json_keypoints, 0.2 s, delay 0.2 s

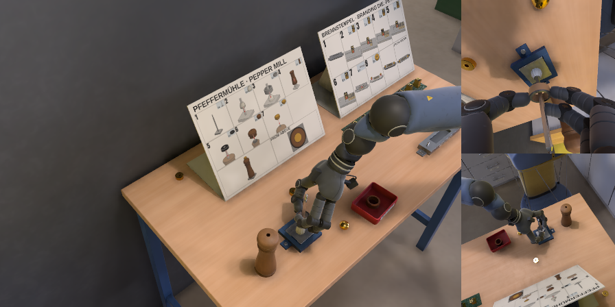R 648 -213 77, 12 49 -86, -86 49 15, 25, tips 0 -24 159, 15 28 161, -15 18 158. Base. Camera 237 337 1034, 53 -43 -73, -63 -77 -1
{"arm": {"points": [633.3, -271.5, 180.2, 667.5, -223.7, 73.2, 628.7, -201.7, 80.1], "thumb": [0.0, -24.4, 158.8], "index": [15.2, 27.9, 160.7], "middle": [-15.2, 18.4, 158.0]}, "base": [0.0, 0.0, 0.000]}

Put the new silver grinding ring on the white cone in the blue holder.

{"arm": {"points": [632.2, -272.2, 140.4, 660.7, -220.8, 34.6, 634.6, -205.9, 39.2], "thumb": [0.0, -17.1, 155.3], "index": [15.2, 17.0, 156.8], "middle": [-15.2, 18.3, 158.1]}}
